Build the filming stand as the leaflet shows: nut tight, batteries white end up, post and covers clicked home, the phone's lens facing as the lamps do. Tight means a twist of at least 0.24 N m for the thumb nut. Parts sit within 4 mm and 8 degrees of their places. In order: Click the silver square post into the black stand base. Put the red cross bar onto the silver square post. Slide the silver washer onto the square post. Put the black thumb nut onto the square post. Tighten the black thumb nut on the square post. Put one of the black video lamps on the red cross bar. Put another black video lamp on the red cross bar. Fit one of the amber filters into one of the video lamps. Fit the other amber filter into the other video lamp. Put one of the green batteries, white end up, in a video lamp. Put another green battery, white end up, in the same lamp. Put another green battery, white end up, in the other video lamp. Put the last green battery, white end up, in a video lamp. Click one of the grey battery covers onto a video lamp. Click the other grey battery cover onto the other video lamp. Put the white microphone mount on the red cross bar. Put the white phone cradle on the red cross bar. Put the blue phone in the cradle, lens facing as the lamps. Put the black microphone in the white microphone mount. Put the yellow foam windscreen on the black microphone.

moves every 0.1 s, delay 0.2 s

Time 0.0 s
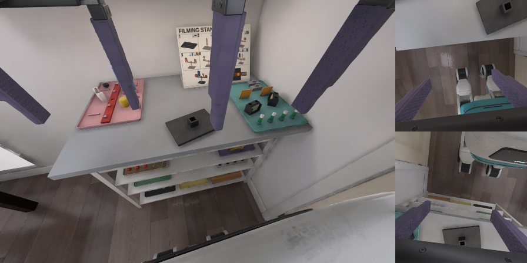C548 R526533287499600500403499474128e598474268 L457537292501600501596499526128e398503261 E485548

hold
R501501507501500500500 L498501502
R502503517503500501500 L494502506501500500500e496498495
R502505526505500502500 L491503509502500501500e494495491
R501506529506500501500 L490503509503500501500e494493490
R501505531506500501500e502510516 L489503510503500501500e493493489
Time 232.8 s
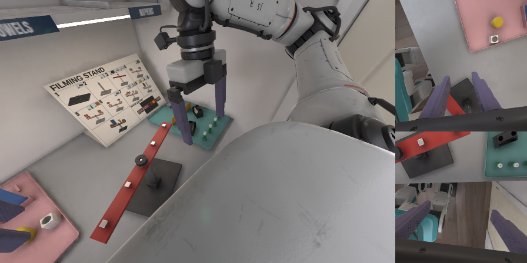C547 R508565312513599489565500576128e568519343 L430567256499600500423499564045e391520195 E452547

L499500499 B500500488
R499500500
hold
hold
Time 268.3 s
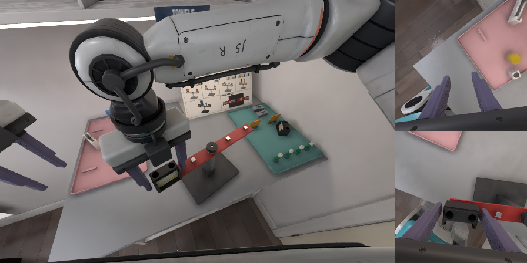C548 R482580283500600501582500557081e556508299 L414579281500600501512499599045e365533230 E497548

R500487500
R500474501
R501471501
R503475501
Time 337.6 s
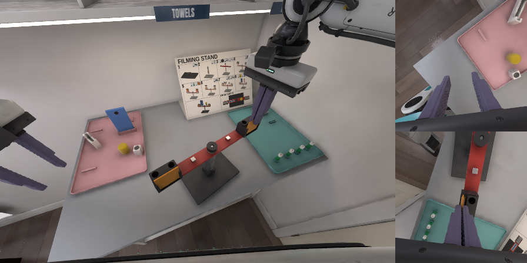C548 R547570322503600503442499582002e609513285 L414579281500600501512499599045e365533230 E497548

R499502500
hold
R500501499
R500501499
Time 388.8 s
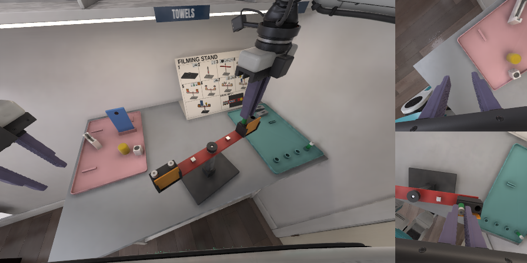C548 R538565322501600500582499557013e603505286 L414579281500600501512499599045e365533230 E497548

hold
R500501500
R500501500
R500502499
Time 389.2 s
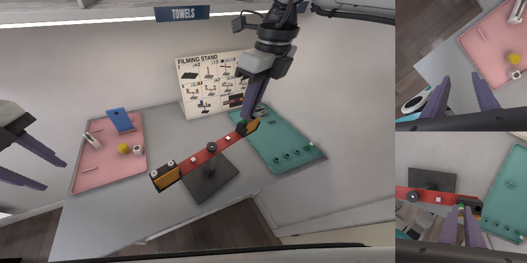C548 R538565323501600500582499557013e603506286 L414579281500600501512499599045e365533230 E497548

hold
R500501500
R500501501
R500502500
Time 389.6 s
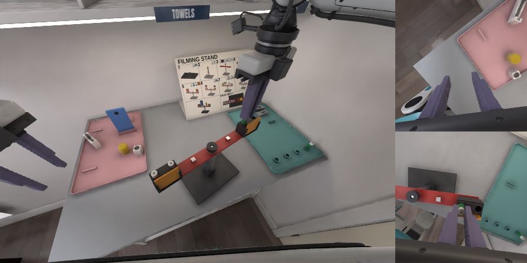C548 R538566322501600500582499557013e603506286 L414579281500600501512499599045e365533230 E497548

hold
R500501500
R500501500
R500502500
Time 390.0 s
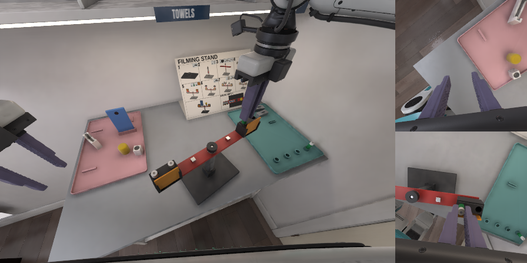C548 R538567322500600500582499557013e603506286 L414579281500600501512499599045e365533230 E497548

hold
R500501500
R500501500
R500502500
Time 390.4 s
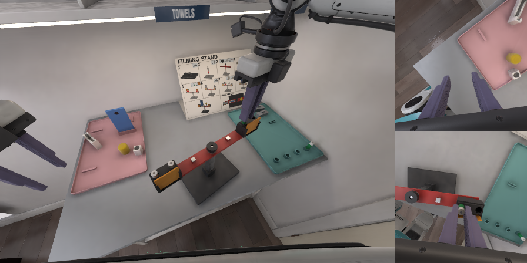C548 R538567322500600500582499557013e604507286 L414579281500600501512499599045e365533230 E497548

hold
R500501500
R500501500
R500502500
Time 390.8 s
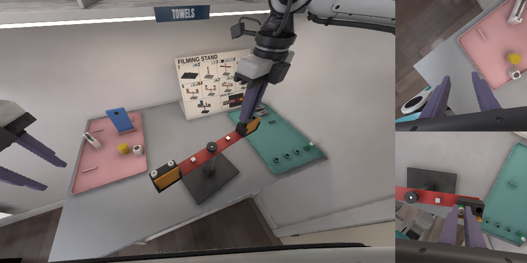C548 R538568322500600500582499557013e604507286 L414579281500600501512499599045e365533230 E497548

hold
R500501500
R500501500
R500502500
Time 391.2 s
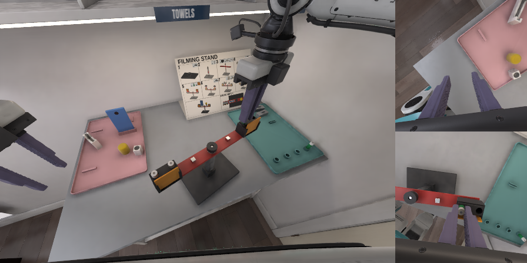C548 R538569322501600500582499557013e604507286 L414579281500600501512499599045e365533230 E497548

hold
R500501500
R500501500
R500502500
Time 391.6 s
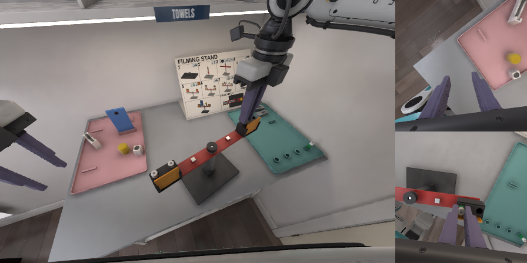C548 R538569322501600500582499557013e604507286 L414579281500600501512499599045e365533230 E497548

hold
R500501500
R500501500
R500502500
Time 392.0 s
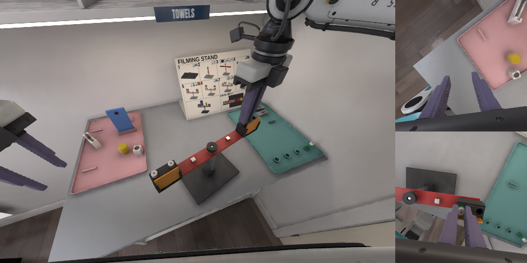C548 R538570322501600500582499557013e604508287 L414579281500600501512499599045e365533230 E497548

R500502500
hold
R500501500
R500502500
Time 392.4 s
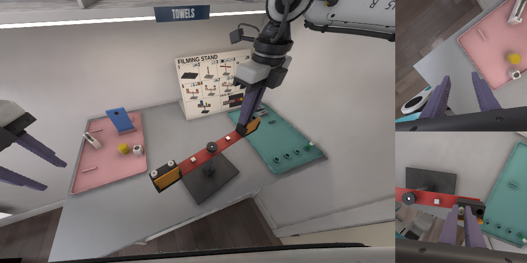C548 R538571322501600500582499557013e604508287 L414579281500600501512499599045e365533230 E497548

hold
R500501500
R500501500
R500502500
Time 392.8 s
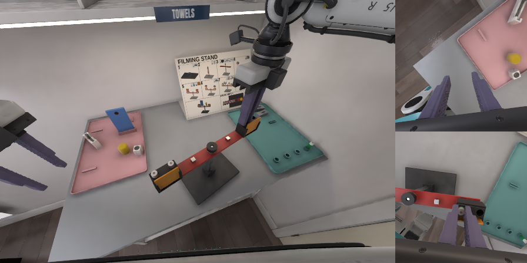C548 R538571322501600500582499557013e604508287 L414579281500600501512499599045e365533230 E497548

hold
R500501500
R500501500
hold
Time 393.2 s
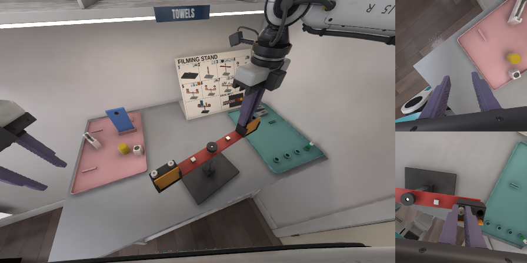C548 R538572322500600500582499557013e604508287 L414579281500600501512499599045e365533230 E497548

R500502500
hold
R500503499
R500502500
hold
R500501500
R500500500
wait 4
R500500500500500500514
R500500500500500500512
R500499500
hold
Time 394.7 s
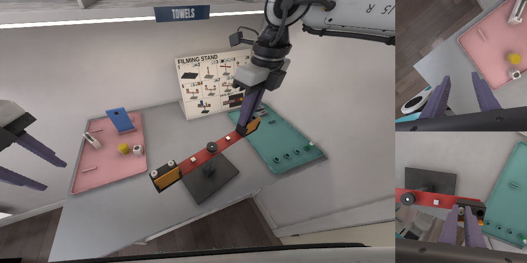C548 R538572322500600500582499557013e604509287 L414579281500600501512499599045e365533230 E497548

hold
hold
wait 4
R500488500
R500479500
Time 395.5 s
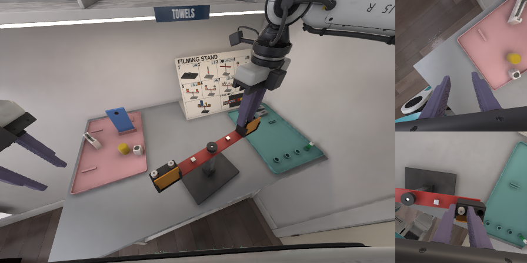C548 R538572322500600500582499557025e604508287 L414579281500600501512499599045e365533230 E497548

R500484500500497500500
R503494501499493499500
R508499501499491499500
R513502500499489499500
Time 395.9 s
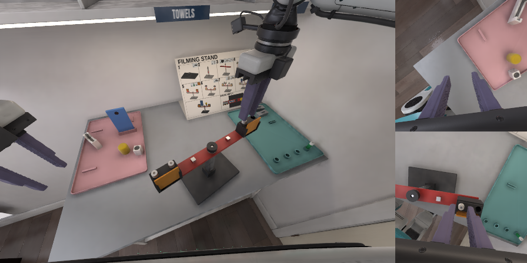C548 R539565323501600500580499560025e603506286 L414579281500600501512499599045e365533230 E497548

R520503500499488498500
R525503501499488498500
R530505502499487498500
R534506502499487498500
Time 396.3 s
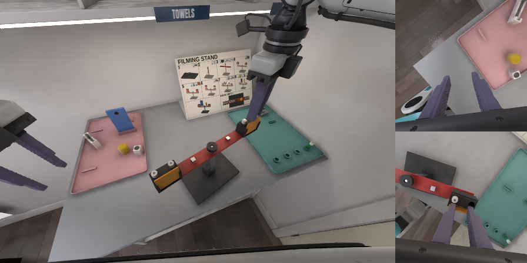C548 R546566323503600499569499573025e606508285 L414579281500600501513499599045e365533230 E497548

R537507502498487498500
R538507503498486498500e518507486
R538508503499486498500
R536508503499486498500
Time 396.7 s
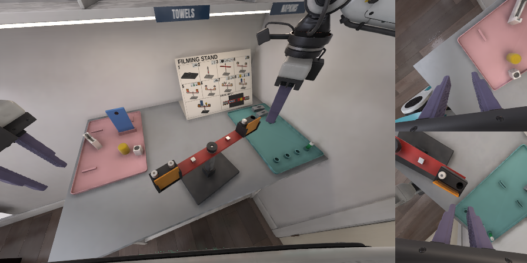C548 R561569324506600498552499585025e614512281 L414579281500600501512499599045e365533230 E497548

R534509503499485498500
R532509503499485497500
R533511502500485497500
R534514501500485497500
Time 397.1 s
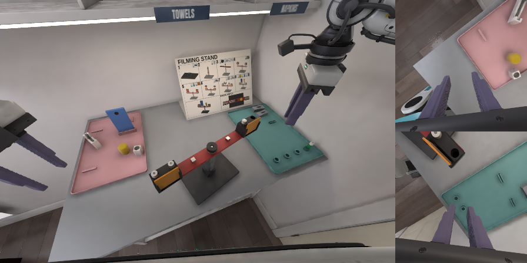C548 R577573325509600498532499595025e621516274 L414579281500600501512499599045e365533230 E497548

R535516501500486497500
R535517502500486498500
R535518503500486498500
R534519504500486497500
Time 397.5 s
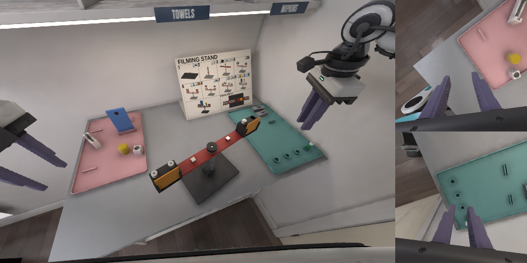C548 R592579326513599500510499599025e627521268 L414579281500600501512499599045e365533230 E497548

R531519505500486497500e507506488
R529518506500487498500
R528517507500490498500
R527520507500493499500
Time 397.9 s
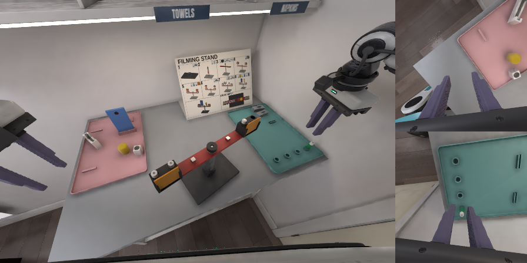C548 R607587328516599503488499599025e631525262 L414579281500600501512499599045e365533230 E497548

R525522507500495500500
R524523507500496500500
R519522506501496499500
R513521505501496499500
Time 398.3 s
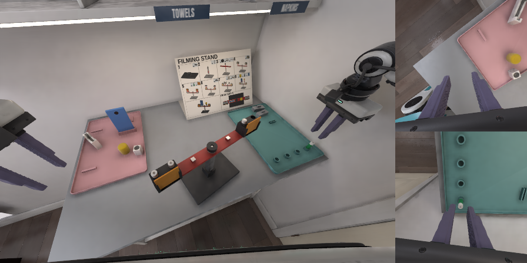C548 R619596331516599504478500598025e633529259 L414579281500600501512499599045e365533230 E497548

R507520503
R502518501
R500511500
R500504500
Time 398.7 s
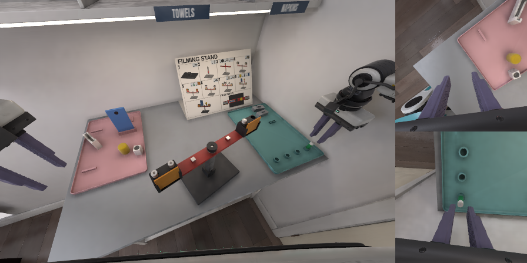C548 R624605333517598505474500597025e634531259 L414579281500600501512499599045e365533230 E497548

hold
hold
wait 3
R500502498
R500505497500499501500
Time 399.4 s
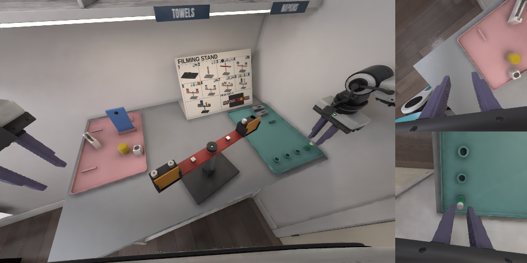C548 R624607333517598505474499597025e634532259 L414579281500600501512499599045e365533230 E497548

R500508498
R500509499499500500500
R500508499
R500507498
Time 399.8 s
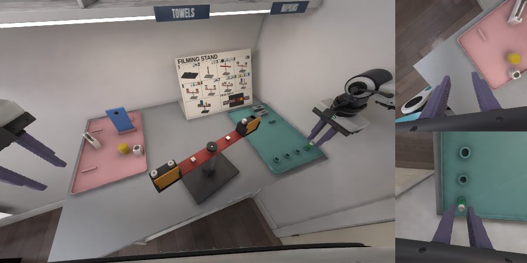C548 R624610332516599505473499596025e634532258 L414579281500600501513499599045e365533230 E497548

hold
hold
R500500500
hold
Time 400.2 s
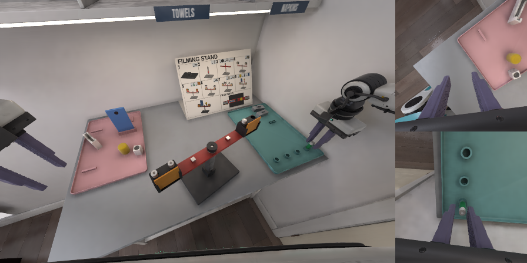C548 R624612332516599505473500596025e634533259 L414579281500600501512499599045e365533230 E497548

hold
R500500500500500500493
hold
hold
R500500500500500500504
R500500500500500500493
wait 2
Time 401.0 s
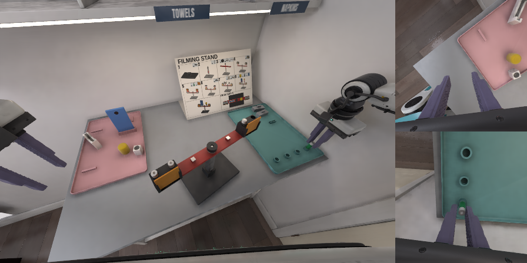C548 R624612332516599505473500596018e634533258 L414579281500600501512499599045e365533230 E497548

R500500500500500500504
R500500500500500500504
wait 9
R500489500
R500479500
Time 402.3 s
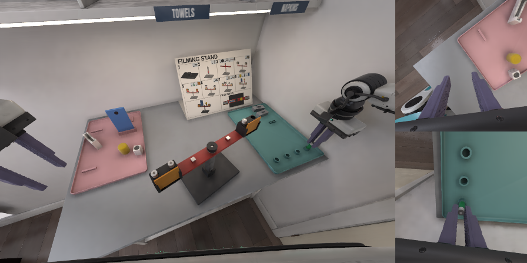C548 R624612332516599505473500596013e634533258 L414579281500600501512499599045e365533230 E497548

R498475500500502500500e500491499
R496476500500503500500
R491475500500504500500
R486474499500505500500
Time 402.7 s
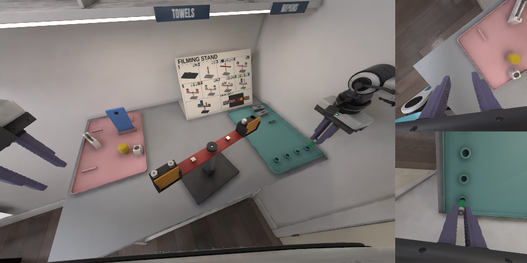C548 R623605332516599505475500597013e634532258 L414579281500600501512499599045e365533230 E497548

R481473497500506500500
R477473495499506500500
R476473495499507500500
R477474495500510500500
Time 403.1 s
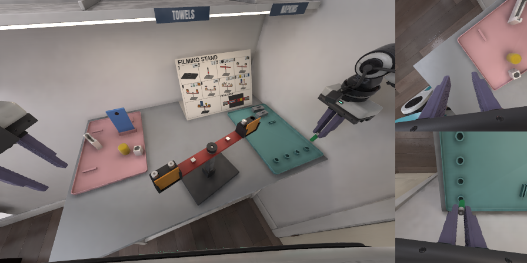C548 R618594331516599504482499598013e633529259 L414579281500600501512499599045e365533230 E497548

R479477496500512500500
R480480497499514500500
R480482498499515500500e491487512
R479481499500515500500
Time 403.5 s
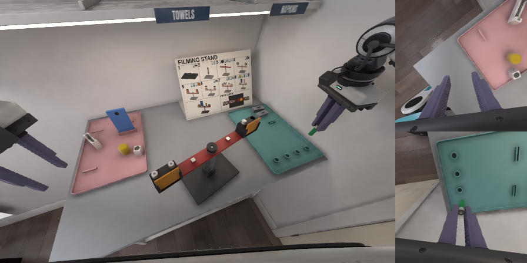C548 R607583329517599502496499600013e631525263 L414579281500600501512499599045e365533230 E497548

R479480500500515500500
R478480500500516501500
R477482500500516501500
R477483499500515500500e486484511
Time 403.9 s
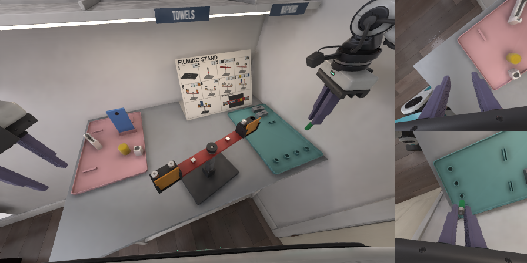C548 R598574328517598497519500598013e626520269 L414579281500600501513499599045e365533230 E497548

R476484499500515500500e485480509
R475485499500516500500e484479508
R473489500500515500500e483480509
R472491501500514500500
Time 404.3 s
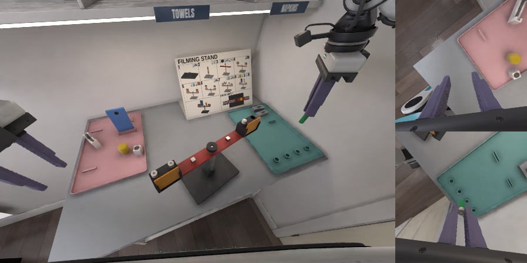C548 R588566328515599493542500591013e621513273 L414579281500600501512499599045e365533230 E497548

R469491501500513501500
R466492501500513501500
R463492500500512500500
R461493500500510500500
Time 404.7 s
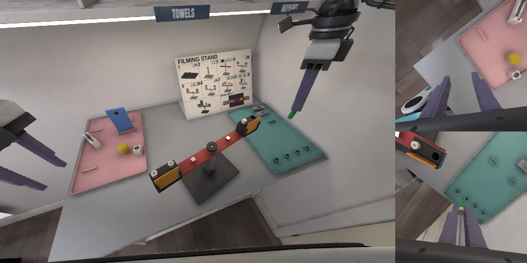C548 R575561328513599490561500579013e613506278 L414579281500600501512499599045e365533230 E497548

R462494501500509501500e477489512
R465494502500510501500
R472495501501509500500
R478499500501508500500
